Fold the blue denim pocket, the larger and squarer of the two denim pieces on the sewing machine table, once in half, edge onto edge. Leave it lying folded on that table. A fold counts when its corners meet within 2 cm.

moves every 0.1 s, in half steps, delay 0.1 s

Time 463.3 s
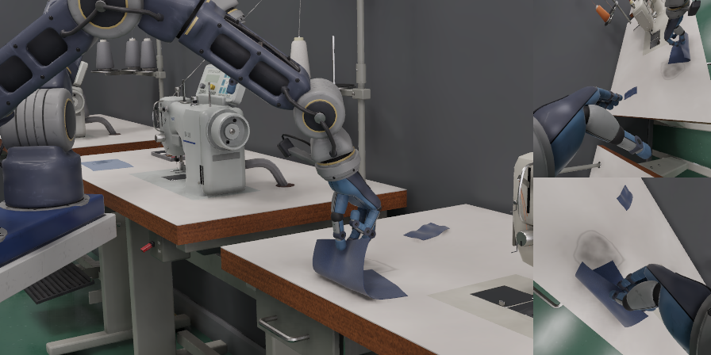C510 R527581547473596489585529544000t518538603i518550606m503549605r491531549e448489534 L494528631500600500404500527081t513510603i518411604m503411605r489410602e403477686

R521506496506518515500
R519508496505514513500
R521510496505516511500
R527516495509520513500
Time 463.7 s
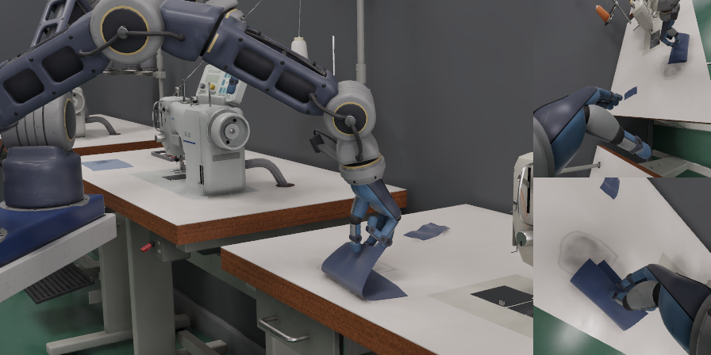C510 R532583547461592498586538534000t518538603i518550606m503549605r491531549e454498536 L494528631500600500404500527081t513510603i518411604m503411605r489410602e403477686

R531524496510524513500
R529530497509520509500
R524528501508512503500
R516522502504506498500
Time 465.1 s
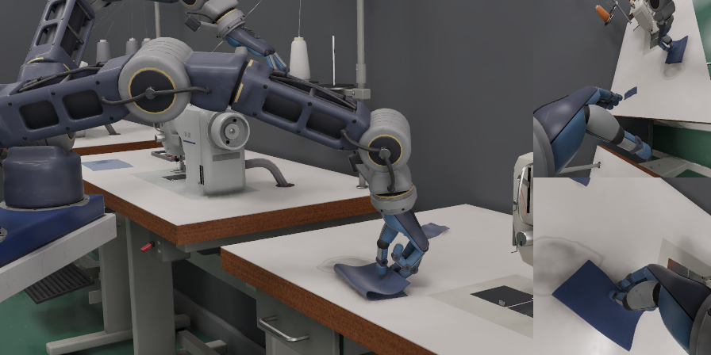C510 R541592547455588513588542522000t518538603i518550606m503549605r491531550e462517537 L494528631500600500404500527081t513510603i518411604m503411605r489410602e403477686

R500496500500500502500t493460499i500523498m500521500r498535550
R500496500t498476500i500519500
R500496502t500492500i500508500m500511500r499528514
R504496502502500498500m500508500r500514503
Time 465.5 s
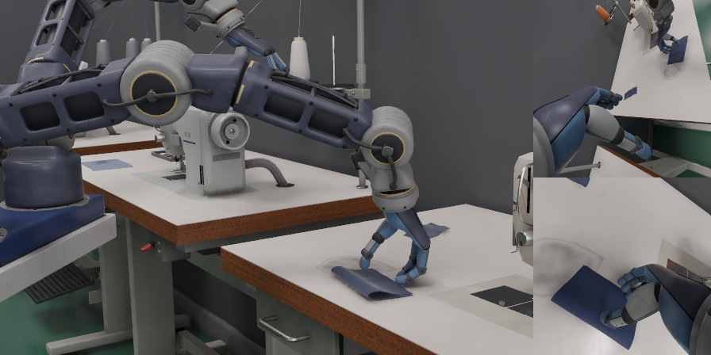C510 R541591547454588513588543522052t512504604i518571605m503566605r490560600e462518537 L494528631500600500404500527081t513510603i518411604m503411605r489410602e403477686

R510494503502500496500m500507500r500509501
R514490504503500492500t501502500m500506500
R513482506502498486500
R512466503499498478500m500499500
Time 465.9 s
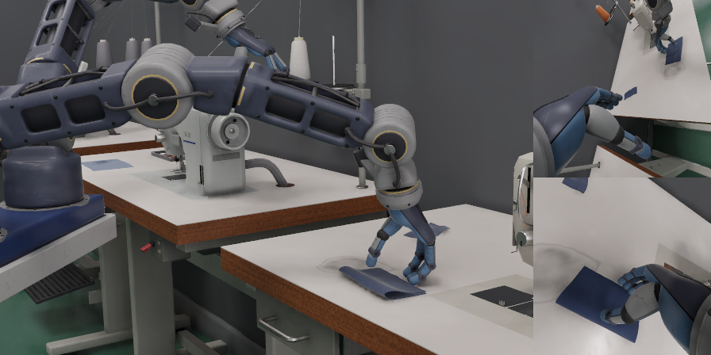C510 R544590548458590514589538523052t512508605i518571605m503574605r490571602e462519538 L494528631500600500404500527081t513510603i518411604m503411605r489410602e403477686

R508450503497498471500m500497500
R494432501494496467500
R476420497490496467500
R453416492488496466500
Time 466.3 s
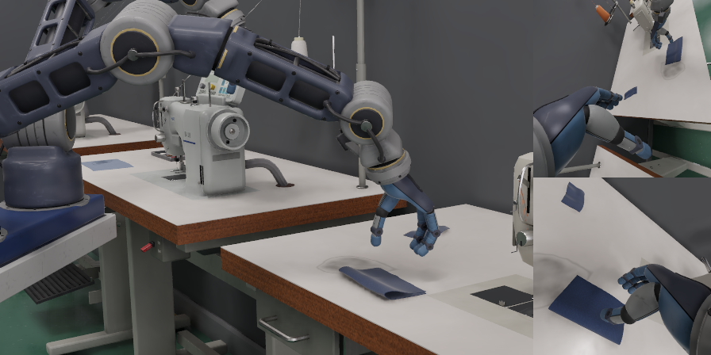C510 R545579548478597510595519524050t513508605i518571605m503571605r490571602e457504535 L494528631500600500404500527081t513510603i518411604m503411605r489410602e403477686

R435422486488498468500
R429438486489500476500
R435458486492500485500
R459478491495498493500
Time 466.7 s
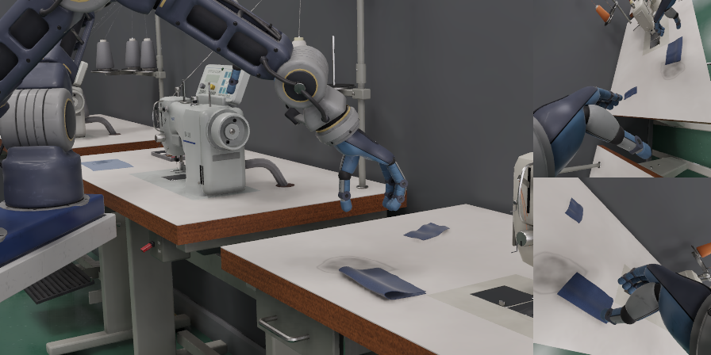C510 R533564545498600502597501524050t513508605i518571605m503571605r490571602e440479532 L494528631500600500404500527081t513510603i518411604m503411605r489410602e403477686

hold
R496498502
hold
hold
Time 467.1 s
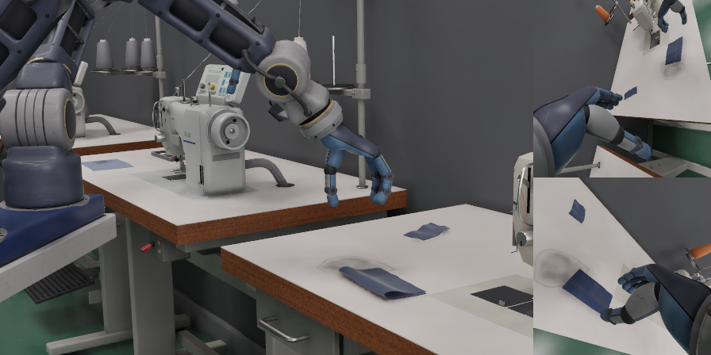C510 R529562544500600500597500525050t513508605i518571605m503571605r490571602e435475532 L494528630500600500404500527081t513510603i518411604m503411605r489410602e403477686

hold
hold
hold
hold
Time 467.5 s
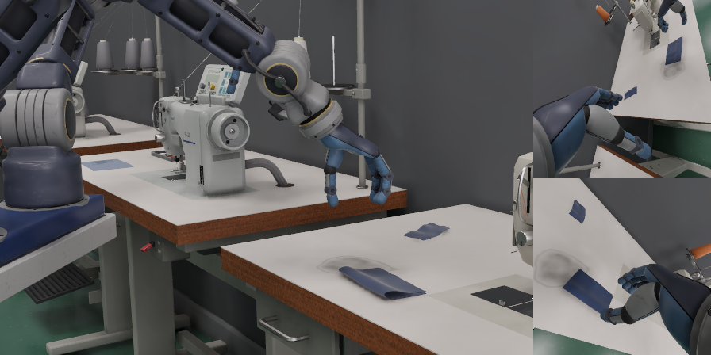C510 R529562544500600500597500525050t513508605i518571605m503571605r490571602e435475532 L494528630500600500404500527081t513510603i518411604m503411605r489410602e403477686

hold
hold
hold
hold
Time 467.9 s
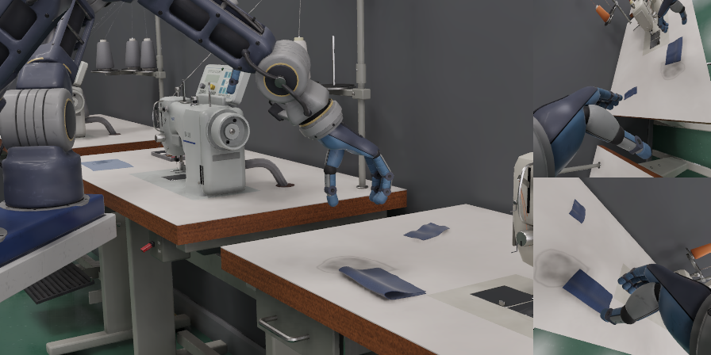C510 R529562544500600500597500525050t513508605i518571605m503571605r490571602e435475532 L494528630500600500404500527081t513510603i518411604m503411605r489410602e403477686

done
